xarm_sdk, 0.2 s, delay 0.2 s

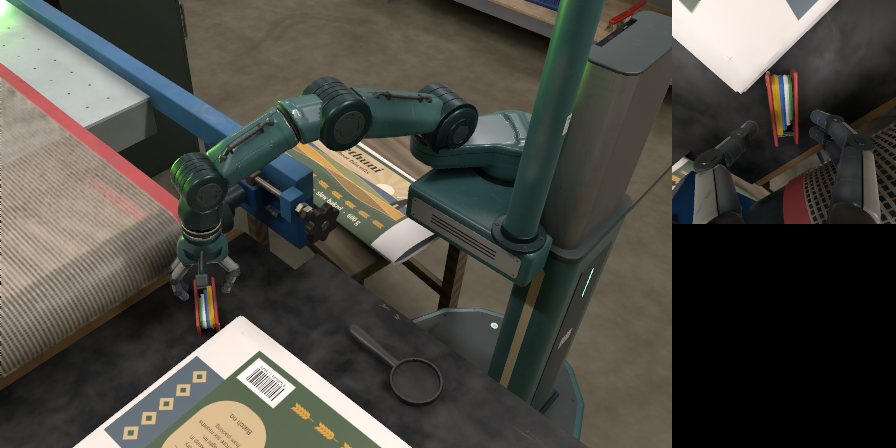R 272 561 865, 5 7 -100, 58 81 9, 53, tips 0 -34 122, 10 33 123, -10 33 123. Camera -382 937 1701, 50 -53 -69, -72 -69 1
arm.set_servo_cartesian([272.0, 560.7, 864.8, 175.0, 0.1, 144.4])
arm.set_gripper_position(424)
arm.move_thumb(0.0, -34.1, 122.2)
arm.move_index(9.7, 33.2, 123.3)
arm.move_middle(-9.7, 33.1, 123.4)

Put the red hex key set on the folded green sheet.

arm.set_servo_cartesian([272.9, 561.4, 850.0, 175.0, 0.1, 144.9])
arm.set_gripper_position(378)
arm.move_thumb(0.0, -29.1, 122.2)
arm.move_index(9.7, 30.2, 123.3)
arm.move_middle(-9.7, 30.1, 123.4)
